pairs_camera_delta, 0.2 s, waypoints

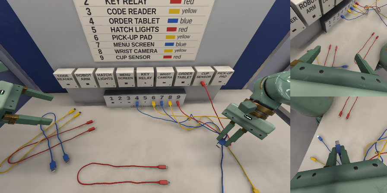R 270 150 370, -42 83 37, -58 -56 59, 14. L -334 41 370, 55 33 77, 50 60 -62, 110. Base. Head -3 44. Camera 503, 0 -72 -70

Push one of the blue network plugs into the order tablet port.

R: position x=-14 y=-11 z=-1 rotation rx=+0.5 ry=+7.2 rz=+7.0 grip=-14 | L: position x=+0 y=+0 z=+0 | base forward=+0 left=+0 turn_left=+0.0
